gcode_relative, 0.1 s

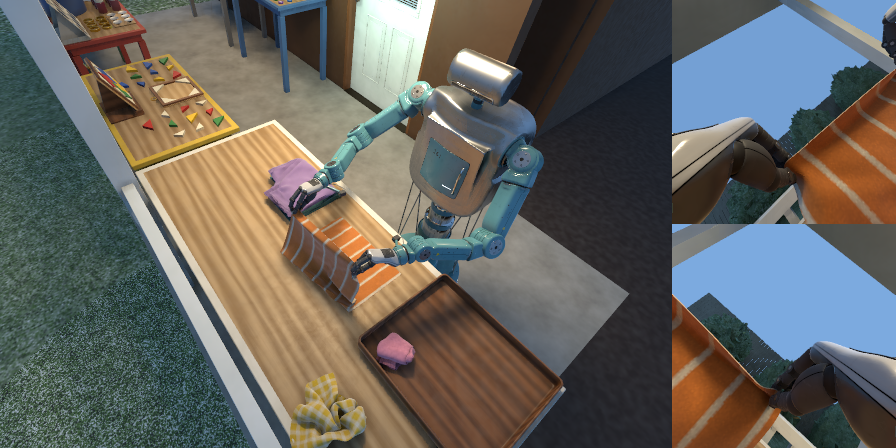R 714 -183 1011, 76 12 -64, 64 10 76, 0, tips 15 38 125, 22 51 126, 3 51 125. L 697 148 1009, 73 -22 -65, -62 19 -76, 0, tips 12 -39 125, 21 -48 125, 9 -51 127. Base. Camera 1136 568 1970, -41 -49 -77, -80 60 4

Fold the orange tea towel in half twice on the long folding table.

T1 G91 G1 X-14.8 Y-0.2 Z-8.4 A-0.2 B1.0 C0.0 S0.0
T2 G91 G1 X-15.0 Y-0.5 Z-8.1 A0.3 B0.7 C0.0 S0.2
